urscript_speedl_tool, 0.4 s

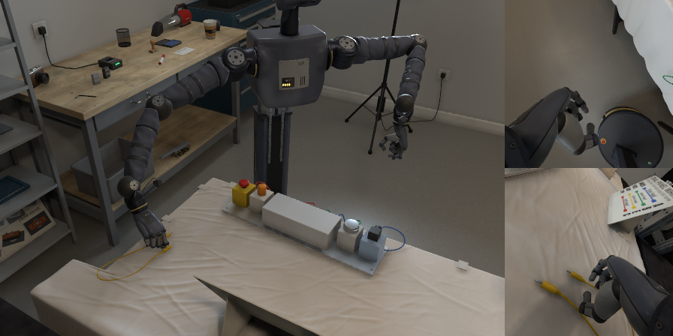R -324 1049 1117, -6 100 2, 75 6 -66, 11, tips 17 28 107, 18 66 108, 7 43 74, -10 40 66, -22 39 59. L 541 958 1554, -61 78 13, -73 -62 28, 11, tips 17 -29 106, 17 -66 108, 6 -43 74, -10 -40 66, -22 -39 60. Base. Camera 1081, 0 55 83, 100 0 0

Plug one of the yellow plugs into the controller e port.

speedl(in_tool([0.073, -0.070, -0.017, -0.16, 0.36, 0.06]), a=5) # right
rq_move(225) # right
set_thumb([0.000, 0.000, 0.000]) # right
set_index([0.000, 0.000, 0.000]) # right
set_middle([0.000, 0.000, 0.000]) # right
set_ring([0.000, 0.000, 0.000]) # right
set_little([0.000, 0.000, 0.000]) # right
speedl(in_tool([0.000, 0.000, 0.000, 0.00, 0.00, 0.00]), a=5) # left
rq_move(225) # left
set_thumb([0.000, 0.000, 0.000]) # left
set_index([0.000, 0.000, 0.000]) # left
set_middle([0.000, 0.000, 0.000]) # left
set_ring([0.000, 0.000, 0.000]) # left
set_little([0.000, 0.000, 0.000]) # left
set_base([0.000, 0.000, 0.000])
